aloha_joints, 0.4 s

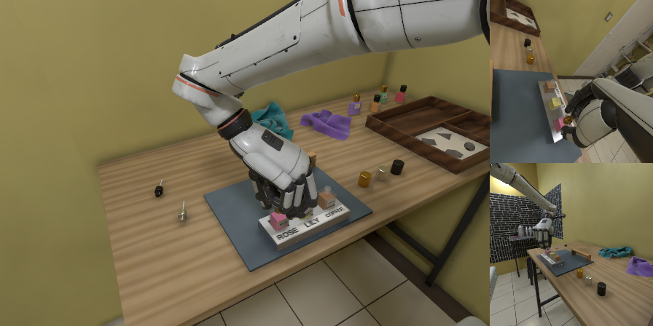R joints -23 21 96 -55 121 118, 485 107 92, 0 -1 -100, -70 -72 1, 31, tips 21 40 177, 33 92 178, 9 92 178, -14 57 94, -30 56 85. Torso joints 417. Camera 112 348 513, 75 -33 -58, -42 -91 -3
[-0.410, 0.366, 1.671, -0.965, 2.118, 2.067, 0.23, 0.021, 0.040, 0.177, 0.033, 0.092, 0.178, 0.009, 0.092, 0.178, -0.014, 0.057, 0.094, -0.030, 0.056, 0.085, 0.417]

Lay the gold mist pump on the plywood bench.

[-0.407, 0.363, 1.674, -0.956, 2.111, 2.072, 0.17, 0.021, 0.044, 0.177, 0.033, 0.087, 0.178, 0.009, 0.088, 0.178, -0.014, 0.057, 0.094, -0.029, 0.055, 0.084, 0.417]
